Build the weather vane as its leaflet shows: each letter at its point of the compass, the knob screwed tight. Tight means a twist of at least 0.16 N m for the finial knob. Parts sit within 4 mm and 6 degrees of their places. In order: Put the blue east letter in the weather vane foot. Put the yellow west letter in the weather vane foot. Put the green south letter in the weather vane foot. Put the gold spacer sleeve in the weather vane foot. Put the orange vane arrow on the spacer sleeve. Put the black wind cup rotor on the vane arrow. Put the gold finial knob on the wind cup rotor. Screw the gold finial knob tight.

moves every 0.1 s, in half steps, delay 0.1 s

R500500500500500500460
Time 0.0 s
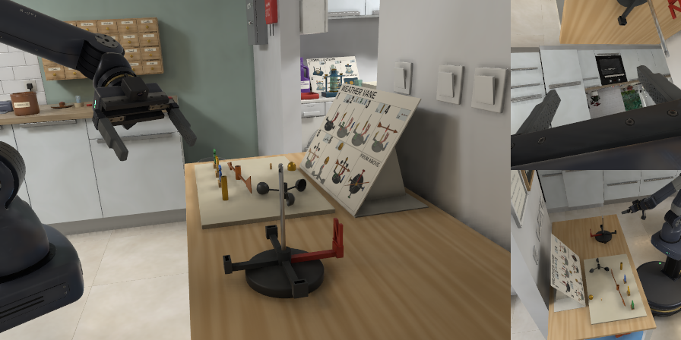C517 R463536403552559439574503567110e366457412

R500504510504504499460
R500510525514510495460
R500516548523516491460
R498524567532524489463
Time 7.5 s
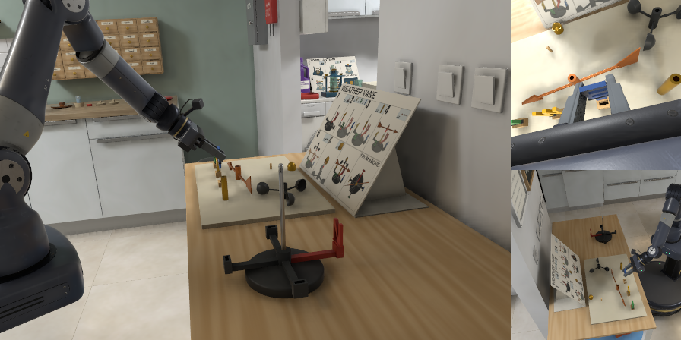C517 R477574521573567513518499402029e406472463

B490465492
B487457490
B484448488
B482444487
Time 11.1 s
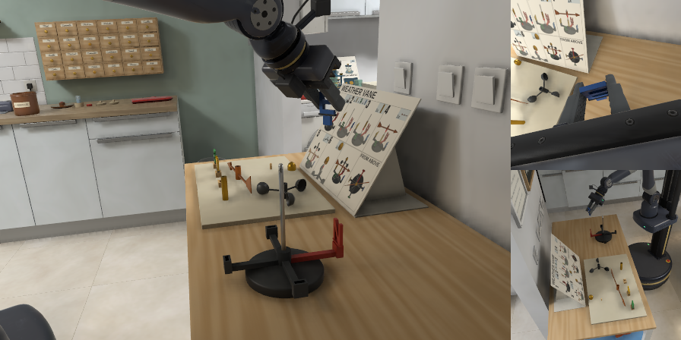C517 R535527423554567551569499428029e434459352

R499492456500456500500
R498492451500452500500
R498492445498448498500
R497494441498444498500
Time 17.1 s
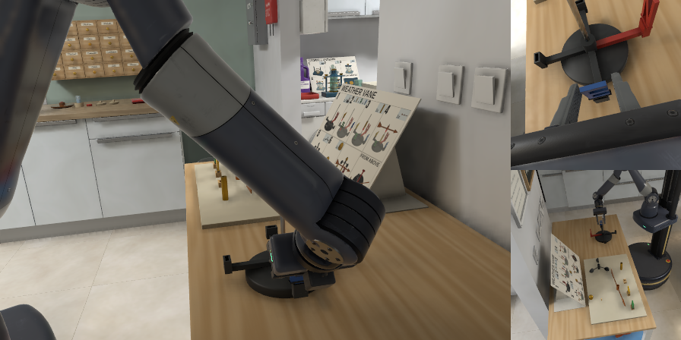C517 R514582385487568573599501517044e468476340

R472434485500494498500
R445444520500492498500
R425464555500490500500
R414484576502490500500
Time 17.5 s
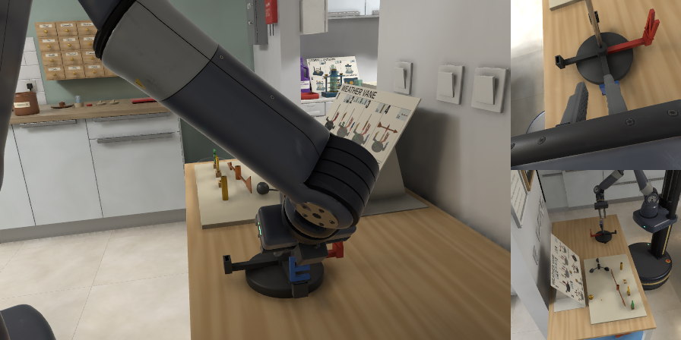C517 R508570382485568572598500520025e458468339

R414498580502488500500
R414512578502488500500
R419522573502490500500
R430526562500492500500
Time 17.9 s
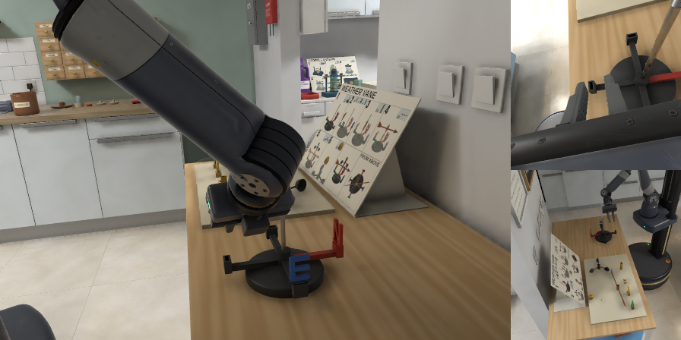C517 R490569400479567571596500528025e449464346

R443524552500492500500
R459518535
R475510521502498500500
R487504509
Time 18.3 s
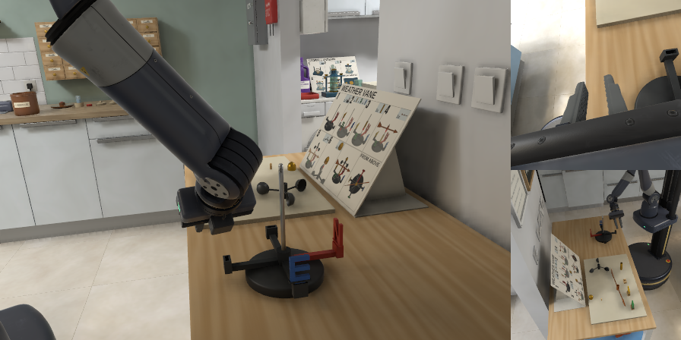C517 R477574411476567570594500533025e447464352

R496502502
hold
hold
hold
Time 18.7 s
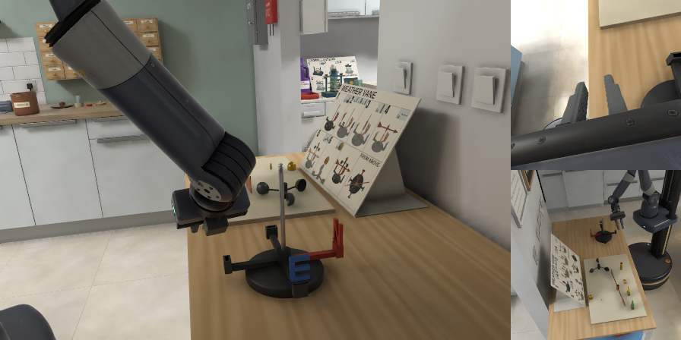C517 R475575412475567570594500533025e447464353

B501502499
B503508498
B505516497
B507524496
B510531495
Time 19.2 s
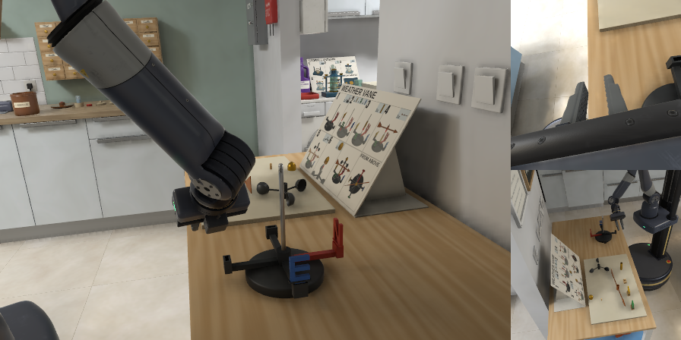C517 R475575415476567570594500533025e446464356

B512537493
B514544492
B516550491
B518554490
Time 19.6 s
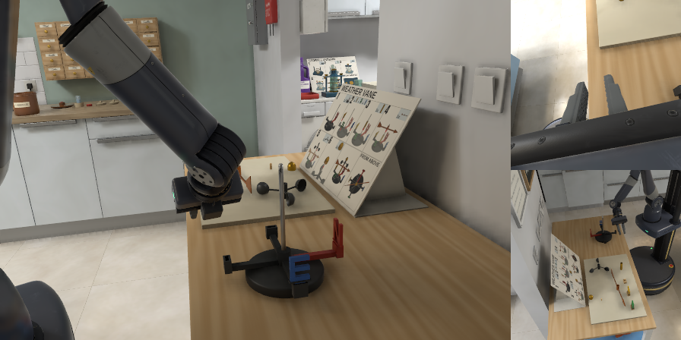C517 R472575430477567571595500531025e442464372

B519557489
B520562488
B521564488
B521565488
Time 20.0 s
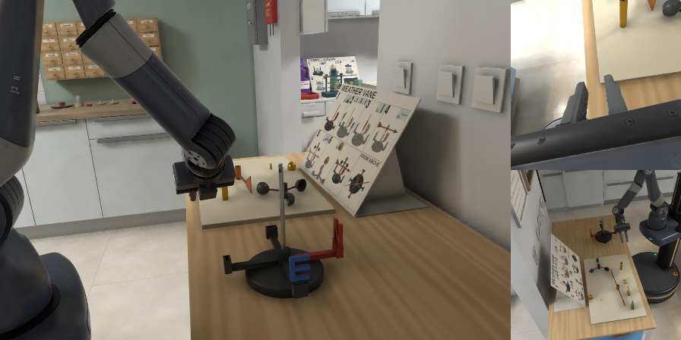C517 R469575453479567572596500528025e437464396

B522567488
B522566488
B522566488
B521565488
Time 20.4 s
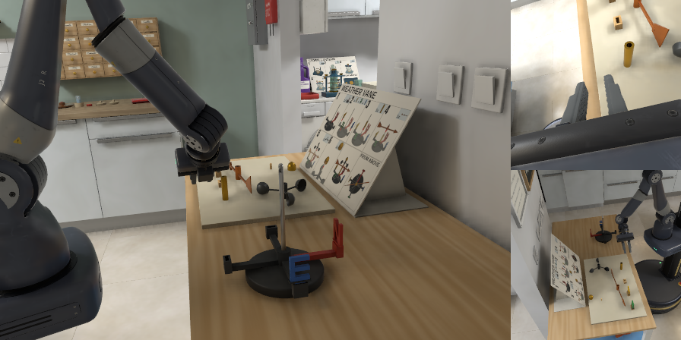C517 R466575480482567572597500524025e432464424

B520560489
B519557489
B518555490
B515549491
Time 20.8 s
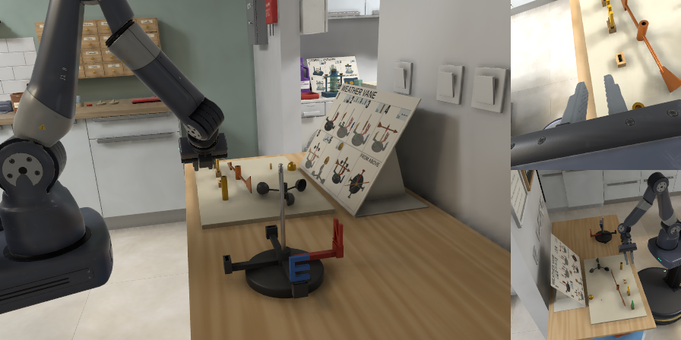C517 R464575506485567573598500521025e428464451

B514543492
B512537493
B510530494
B507524496
